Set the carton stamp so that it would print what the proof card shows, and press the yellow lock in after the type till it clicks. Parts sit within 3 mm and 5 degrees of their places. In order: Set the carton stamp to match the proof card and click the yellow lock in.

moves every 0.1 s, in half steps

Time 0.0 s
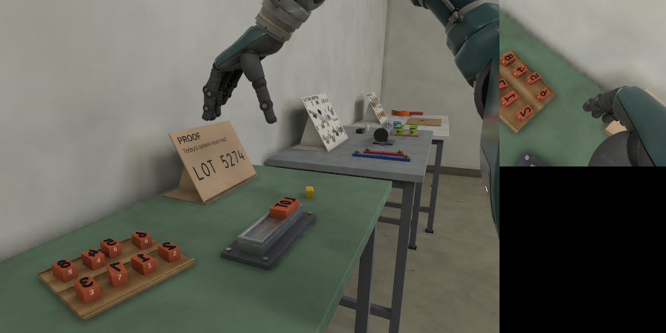C515 R495517394501600500413501549096t515488623i521606624m504606625r487607622l472604602e576447435

R501500496
Rm500498500
Ri498500500m500481499r500489501l500498501
R501498498i496500500m500456485r500458494l502476507
Ri495500500m502444462r502436467l506446496
Ri496500500m502457456r503447447l507438468
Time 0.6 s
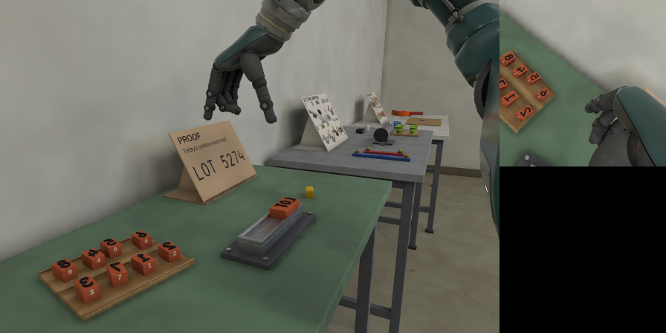C515 R495517394501600500413501549076t515488623i517605624m505554601r488552605l476565606e576447435

Rm502481467r502475452l504460454
Rm501495486
Rm500499493l501500485
Ri500497501m500500495r500500498l501500494
R495504496t500506501i500489501l501500496
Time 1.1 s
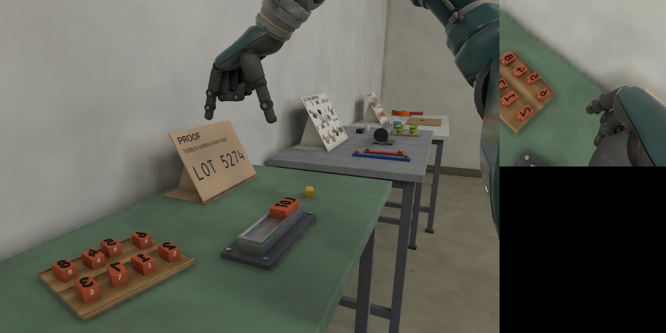C515 R494517394501600500413501549071t515488623i515604624m506544575r490540567l479539562e576447435

R488512496t500511501i500484501
R471526496500504500500t500512501i500486500
R452540497500506500500t500513500i500488500
R432556497500508500500t500513500i500493500
R415568497502508501500t500513500i500494500e413526473
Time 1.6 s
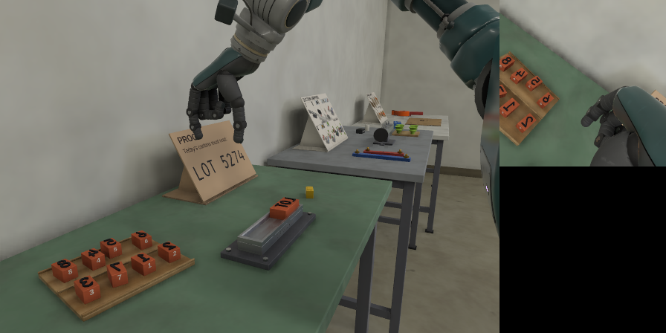C515 R483527394501600500415501552042t515507624i516583625m506544574r490540567l479539560e566449433

R407576498502510501500t500504500i500495500r500500499e405536467
R404580499500510503500t500510500i500487499m500500498r500501498l500500498e405546467
R404580499500510503500t500502500i500499500m500500501r500501500l501500500e406564476
R404580499500510503500t500508500i500493500m500500499r500500499l500500499e407596491
R402580498500512503500t500498500i500506501m500500501r500500501l500500501e412628505
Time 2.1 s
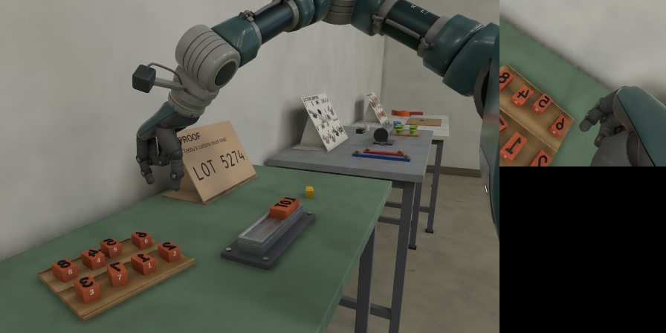C515 R459547394501600500420501559028t515516624i515575625m506544573r490540565l479539559e543463426

R404580499500512503500t500498500e420624491
R413574500500510503500
R425562497500508503500
R445544497500506503500
R464528498
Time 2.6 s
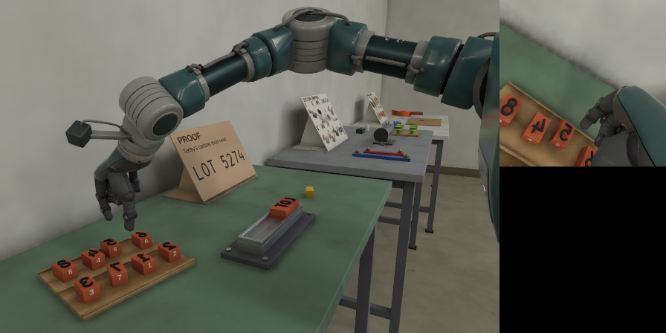C515 R440563394501600500424500565034t515513624i515580626m506544574r490540566l478539560e527485420

R483514500502502501500
hold
hold
R501498498
hold
R498500499t500502500i500497500
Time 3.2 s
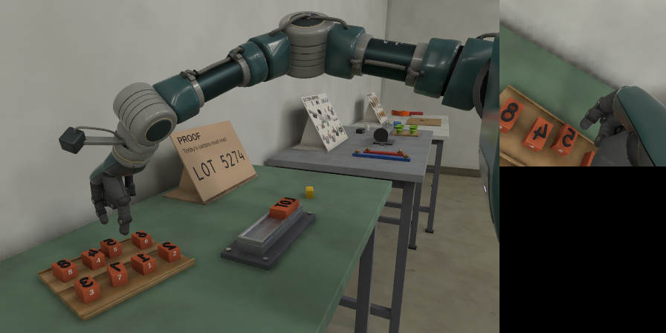C515 R439564394500600501425500566034t515513624i515580626m506544574r490540566l478539560e526487419

R496504502500502500500t500506499i500495499r500500499
R491510508500504500500t500502500i500498500r500499500
R487516515499508502500t500507499i500494499r500500499l501500499
R483520520499508502500t500499500i500501500r500500501l501500500
R485526517500508500500
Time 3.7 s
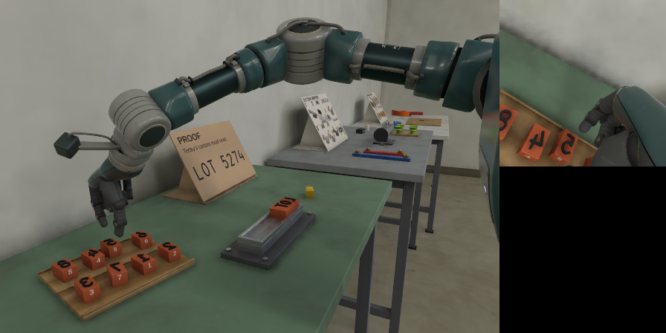C515 R436567397500600500427500569025t515519624i516575625m506544574r490540566l479539559e524491418

R489528512500506500500
R495532504
R499530502e496536502
R501526498
R501518498
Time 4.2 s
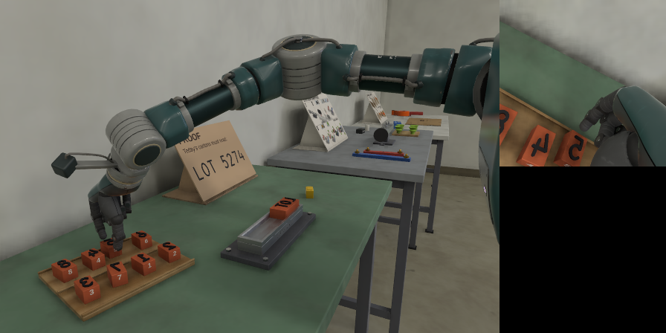C515 R434574399500600500429500571029t515516624i515577625m506544574r490540566l479539560e523498417

R501508498
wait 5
R502498497
hold
hold
R501498496
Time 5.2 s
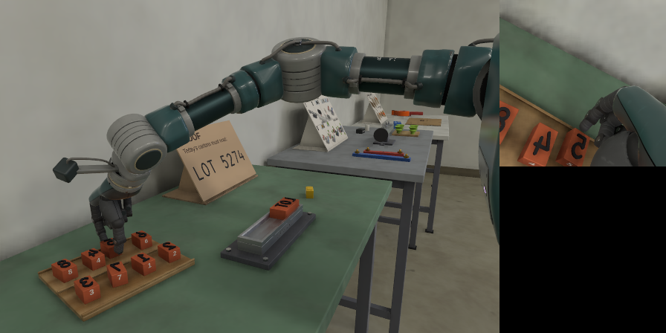C515 R434576399500600500429500571029t515516624i515577625m506544574r490540566l479539560e523499417

Rt500504500i500496500
hold
Rt500504500i500496500
Rt500503500i500496500
Rt500503500
Rt500503500i500496500
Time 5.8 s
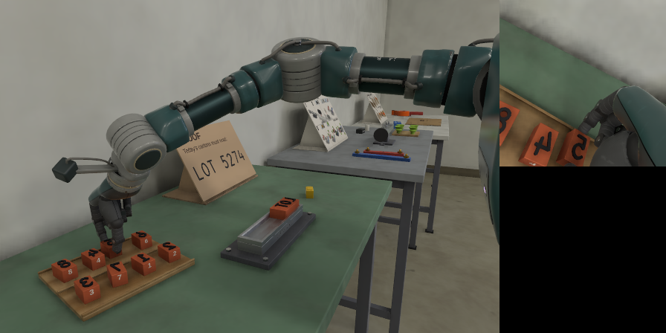C515 R434575399500600500429500571021t515521624i516572625m506544574r490540566l479539560e523499417

Rt500500501i500501500
Rt500507499i500492499m500500499r500500499l500500499
Rt501516496i502484496m500500497r500500497l500500497
Rt502522494i503477494
Rm500500497r500500497
Rt502522494i502477493m500500497r500500497l501501497
R501490498m500500497
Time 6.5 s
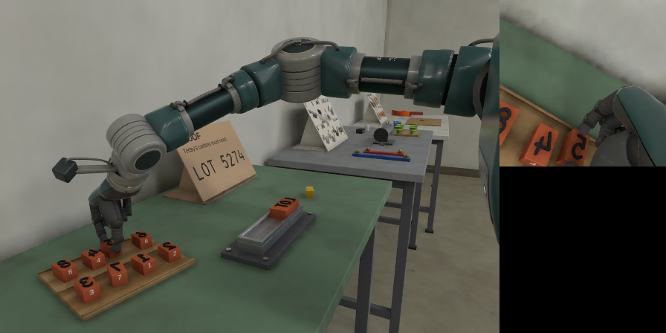C515 R434575399500600500429500571019t515523624i516570625m506544570r490540563l479539556e523499417

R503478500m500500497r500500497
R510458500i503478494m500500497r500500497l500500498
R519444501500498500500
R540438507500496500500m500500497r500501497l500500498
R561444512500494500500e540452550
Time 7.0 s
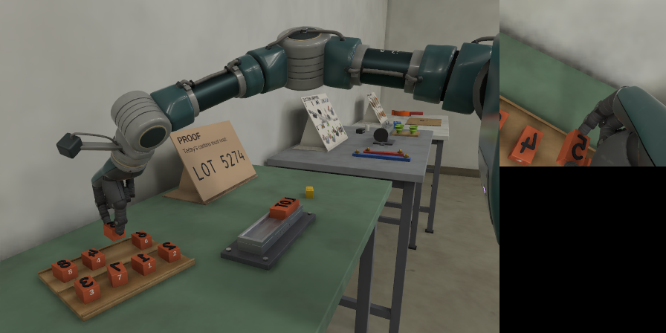C515 R438565400500600500428500570019t515523624i515570625m506544566r490540559l479540553e526492422

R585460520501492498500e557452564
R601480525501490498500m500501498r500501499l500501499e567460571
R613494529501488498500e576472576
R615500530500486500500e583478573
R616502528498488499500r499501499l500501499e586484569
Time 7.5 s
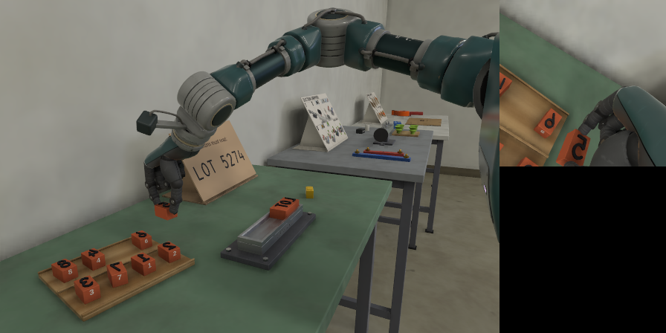C515 R462560406499600500422499563019t515523624i515570625m506545563r490541557l478541552e544482439

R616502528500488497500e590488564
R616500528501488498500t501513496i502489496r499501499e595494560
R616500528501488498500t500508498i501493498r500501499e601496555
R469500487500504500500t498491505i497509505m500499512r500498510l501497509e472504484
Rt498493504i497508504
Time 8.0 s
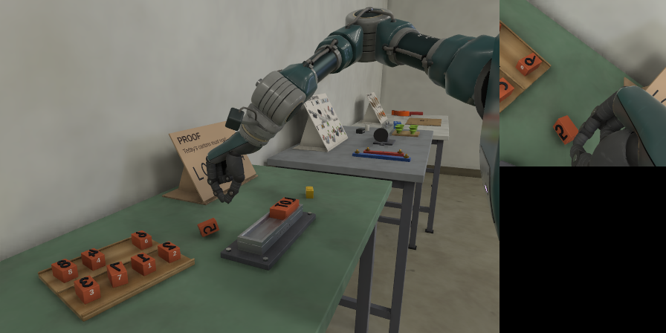C515 R484560413498600500418499558000t516541621i517553622m506544564r490542557l478541552e561480451

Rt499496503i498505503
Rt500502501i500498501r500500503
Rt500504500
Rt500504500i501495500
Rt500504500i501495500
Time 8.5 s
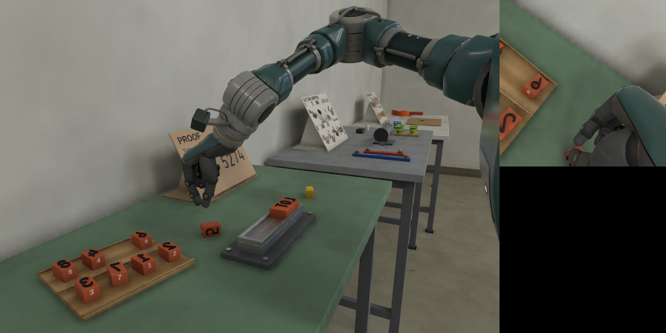C515 R476560410499600500420499560000t515539624i516556626m506544574r490540566l479539560e554481447

R497502500t500494500i499505500
R503502510t500487500i499512499
R511502528t500482500i499518499
R520504550t500481500i499519500
R523504559t500484500i499516500e549506528
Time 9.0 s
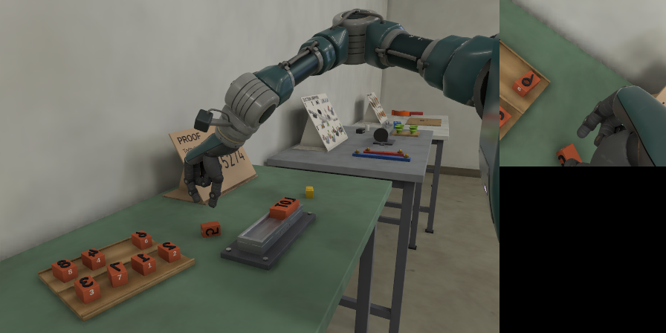C515 R477561415499600500420499559019t515523624i515571625m506544575r490540566l479539560e558482450

R520504550t500490500
R513502529
Ri500501500
R502500501
hold
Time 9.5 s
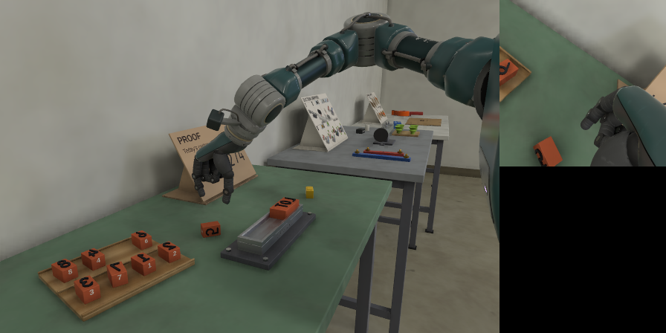C515 R480562423499600500420499559034t515513624i515580625m506544575r490540566l479539560e564483453

hold
R504498495500492500500
R506500495497482500500
R513500492495464504500
R519502491492448504500e558512526
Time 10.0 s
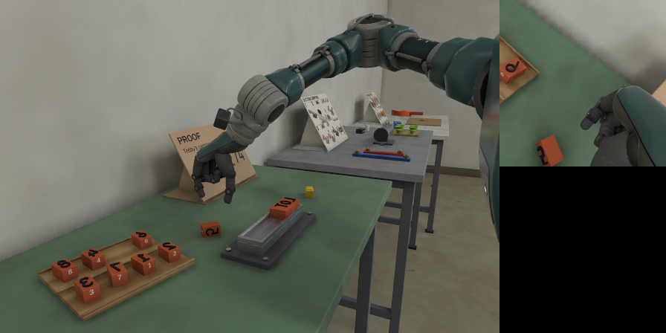C515 R481562422499600498413500549034t515513624i515580625m506544575r490540566l479539560e568484455

R523502489490434503500e564510525
R521502488489426502500e556510519
R518502489489428502500e545508513
R513502489489434502500e529518511
R510500490490440500500e521546515
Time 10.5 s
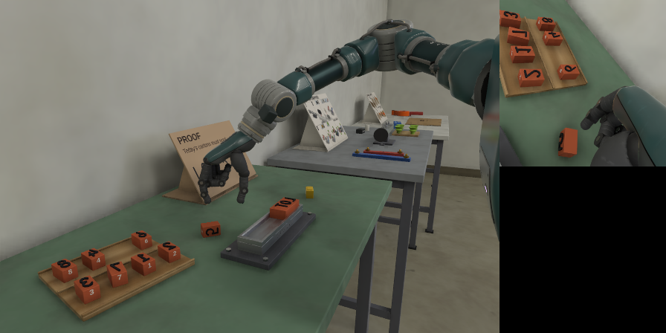C515 R486563420502599489400501493034t515513624i515580625m506544575r490540566l479539560e580486459

R508502489488438499500e514574518
R510504490488432496500e498594513
R510504490489426494500e479584505
R508504486489418492500e453562493
R506502482489410492500e423542480
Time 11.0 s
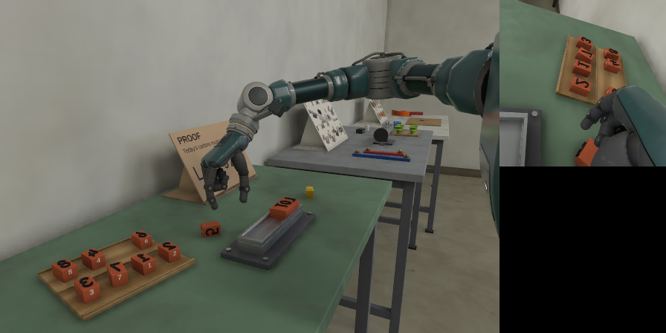C515 R489563418514598483421501438034t515513624i515580625m506544575r490540566l479539560e577504461

R503504482490406490500e404528469
R500504483492406487500e387518454
R500504483496406485500
R499504482499404484500
R496506482502404484500e377500414
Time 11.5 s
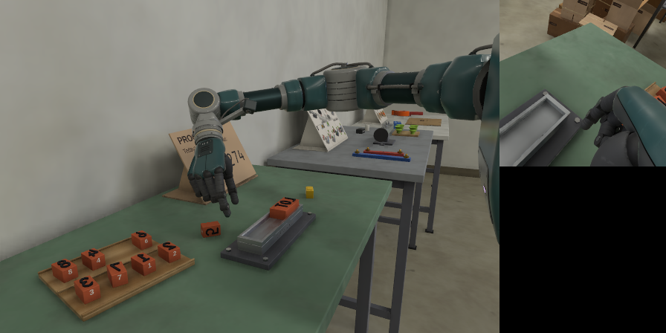C515 R489564415534594496490499400034t515513624i515580625m506544575r490540566l479539560e551509450

R493506482505406484500e384494405
R491504486509408484500e399492401
R492504487511410486500e412486403
R491504486514410488500
R488504486516408489500
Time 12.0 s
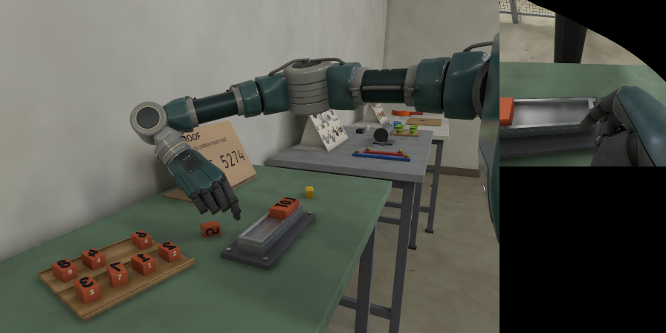C515 R487566413536589528564499423034t515513624i515580625m506544575r490540566l479539560e528506427

R486502489519406491500e450442406
R486502492519406494500
R485504494518406496500e484480461
R484504495517406497500e494500488
R482502494516416499500e498504499
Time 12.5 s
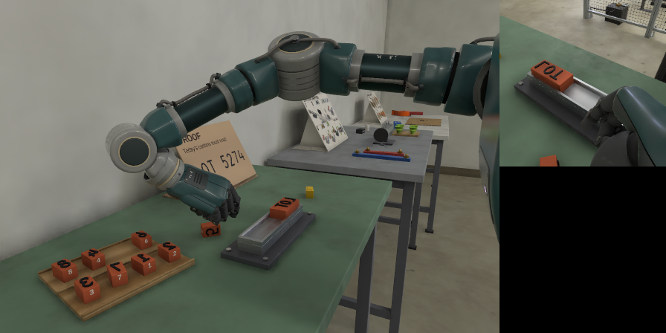C515 R482567412504581558600500493034t515513624i515580625m506544575r490540566l479539560e521497413

R484502495514428501500e502498504
R487502498510448503500e502494504
R492500497506466502500e502490501
R497500498503482502500e500494500
hold
